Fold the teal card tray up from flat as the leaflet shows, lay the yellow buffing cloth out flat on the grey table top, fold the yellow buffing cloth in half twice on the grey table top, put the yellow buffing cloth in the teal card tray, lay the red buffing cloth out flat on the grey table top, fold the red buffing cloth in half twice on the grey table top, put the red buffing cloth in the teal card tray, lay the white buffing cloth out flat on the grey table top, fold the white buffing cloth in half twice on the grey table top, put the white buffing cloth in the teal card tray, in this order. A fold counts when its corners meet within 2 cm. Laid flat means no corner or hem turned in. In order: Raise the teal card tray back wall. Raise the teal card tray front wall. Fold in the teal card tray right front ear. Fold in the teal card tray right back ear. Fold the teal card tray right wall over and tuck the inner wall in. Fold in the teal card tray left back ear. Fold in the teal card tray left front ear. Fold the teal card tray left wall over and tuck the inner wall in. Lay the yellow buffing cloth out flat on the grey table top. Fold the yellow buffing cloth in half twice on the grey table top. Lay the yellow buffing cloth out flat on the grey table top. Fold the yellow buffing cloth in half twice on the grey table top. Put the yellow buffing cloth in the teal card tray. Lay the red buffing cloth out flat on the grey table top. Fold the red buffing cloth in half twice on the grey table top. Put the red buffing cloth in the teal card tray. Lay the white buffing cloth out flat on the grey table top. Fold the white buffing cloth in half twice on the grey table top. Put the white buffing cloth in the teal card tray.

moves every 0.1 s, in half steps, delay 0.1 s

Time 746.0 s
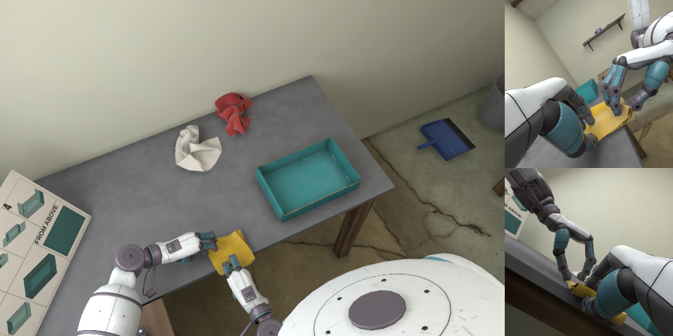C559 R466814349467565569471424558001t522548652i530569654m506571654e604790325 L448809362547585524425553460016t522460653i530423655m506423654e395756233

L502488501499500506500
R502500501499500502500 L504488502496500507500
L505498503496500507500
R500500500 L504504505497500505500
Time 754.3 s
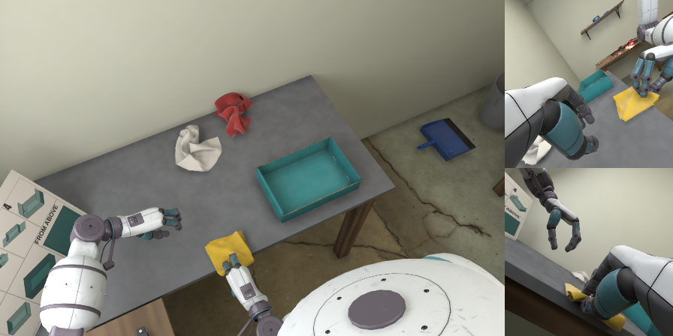C559 R466810350468567567471426560000t521546654i530565655m505564655e604789325 L420793373537591520419542458024t521464653i530420655m506420655e387743245

R496468511491498495500 L500500500
R494468515491500495500
R491470516491500495500
R491470516491500495500
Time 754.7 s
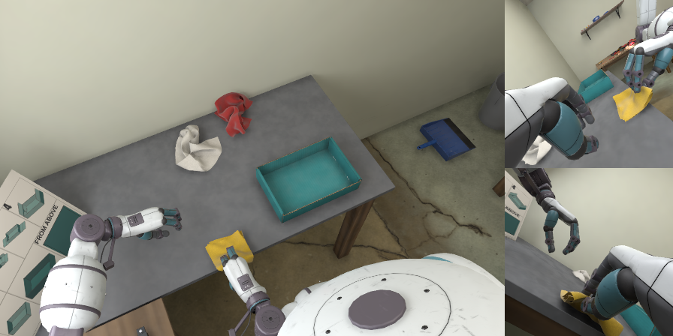C559 R465804352470572562468431565000t521546654i530565655m506564655e603788328 L420793373537591520419542458024t521464653i530420655m506420655e387743245

R490470518491500495500e486496517
R490470518489500494500
R491472520489500494500
R494472519489500496500
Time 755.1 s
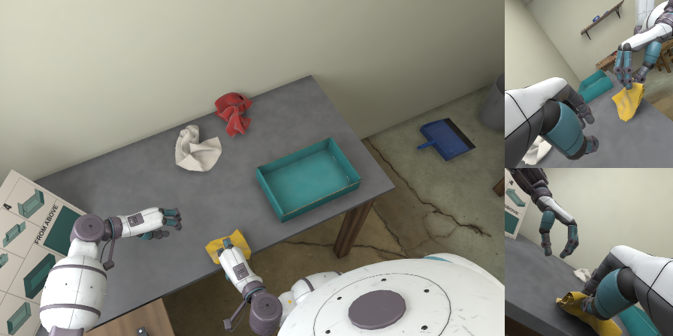C559 R463798356473577557466437569000t521546654i530565655m506564655e600788331 L420793373537591520419542458024t521464653i530420655m506420655e387743245

R495474522490500497500
R495474522491500495500e484492521
R493474521491500495500
R493474521493500496500
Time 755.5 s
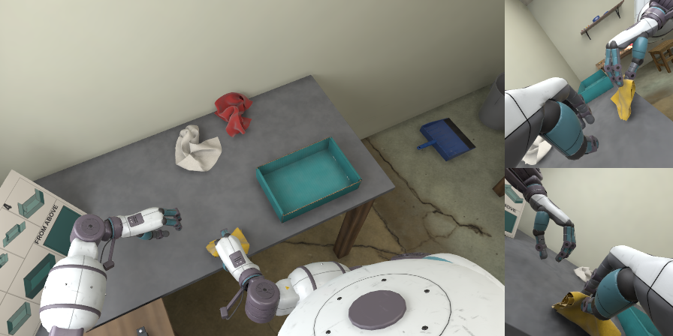C559 R462792360475582551464443574000t521546654i530565655m506564655e598787335 L420793373537591520419542458024t521464653i530420655m506420655e387743245

R492476523493500496500
R491474525493502496500
R492474523491500495500
R496476525491500495500e485490524
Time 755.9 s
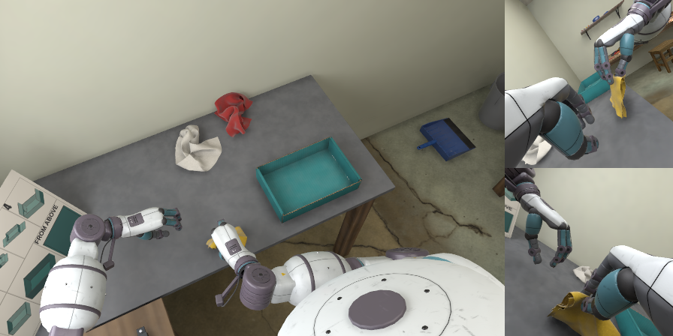C559 R460787365478586547462448577000t521546654i530565655m506564655e594786338 L420793373537591520419542458024t521464653i530420655m506420655e387743245

R498476524493500496500
R501476523495500497500
R504476522
R506478522
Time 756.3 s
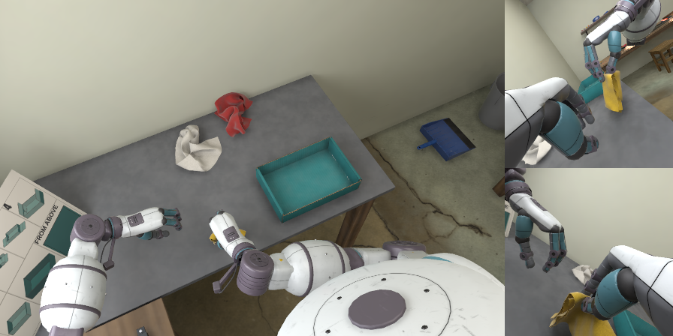C559 R460782369480588542461453579000t521546654i530565655m506564655e591784342 L420793373537591520419542458024t521464653i530420655m506420655e387743245

R509480521
R510480524e507488520
R510480524
R510480524
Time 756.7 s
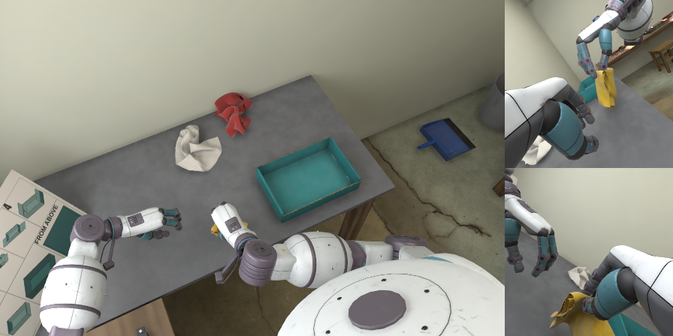C559 R462778374480588542461453579000t521546654i530565655m506564655e592782346 L420793373537591520420542458024t521464653i530420655m506420655e387743245

R510478524
R512478525
R513478523
R513478523
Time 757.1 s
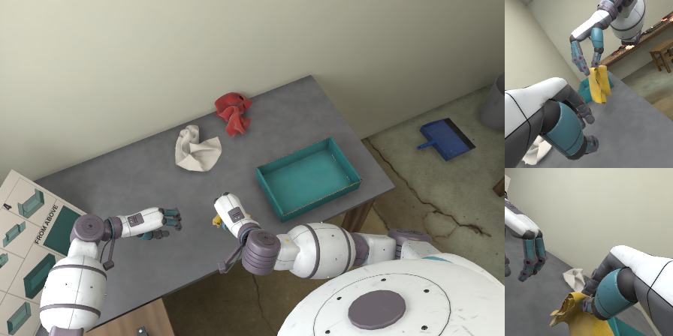C559 R464774379480588542461453579000t521546654i530565655m506564655e593779349 L420793373537591520420542458024t521464653i530420655m506420655e387743245

R511480522e508486518
R510482519
R507486513
R503494506
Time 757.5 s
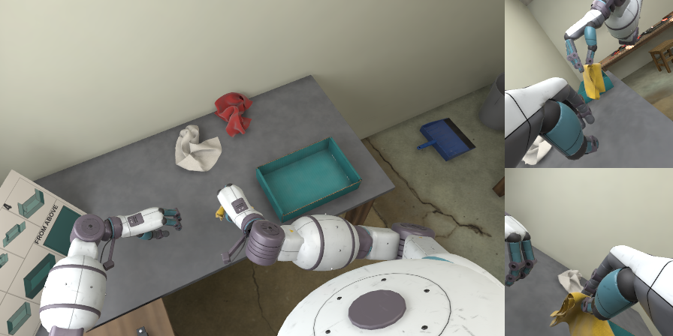C559 R467769383480588542461453579000t521546654i530565655m506564655e595777352 L420793373537591520419542458024t521464653i530420655m506420655e387743245

hold
hold
hold
hold
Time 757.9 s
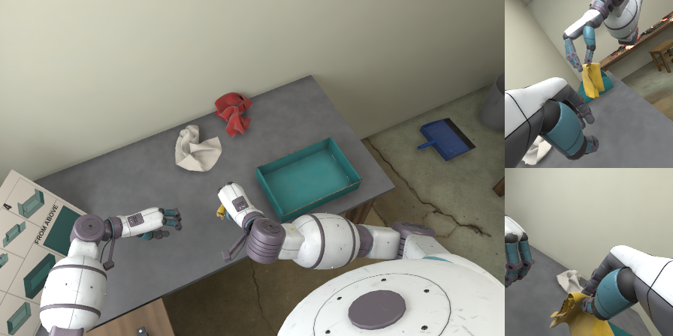C559 R467769384480588542461453579000t521546654i530565655m506564655e596777353 L420793373537591520419542458024t521464653i530420655m506420655e387743245

hold
hold
hold
hold
